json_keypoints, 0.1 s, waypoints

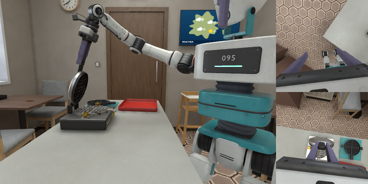R 513 -568 319, 25 -23 -94, -68 -73 0, 32. L 475 157 387, 0 0 -100, 0 -100 0, 128. Base. Camera 829 217 290, -67 -73 -15, -74 67 1
{"right": {"points": [483.4, -540.9, 432.3, 530.6, -549.5, 319.3, 495.3, -587.4, 319.3]}, "left": {"points": [474.2, 157.0, 507.1, 474.6, 83.0, 387.1, 474.6, 231.0, 387.1]}, "base": [0.0, 0.0, 0.000]}

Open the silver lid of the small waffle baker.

{"right": {"points": [506.1, -555.2, 433.5, 553.9, -566.8, 321.5, 522.1, -601.3, 321.4]}, "left": {"points": [473.9, 157.0, 506.7, 474.1, 83.0, 386.6, 474.0, 231.0, 386.7]}, "base": [-0.1, 0.0, 0.000]}
